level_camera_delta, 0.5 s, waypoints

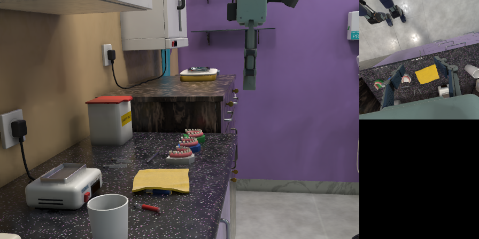R 151 95 879, -3 100 0, -16 0 -99, 94. Camera 334, -1 20 98, 100 4 0

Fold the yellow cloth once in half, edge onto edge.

R407558540500495506467
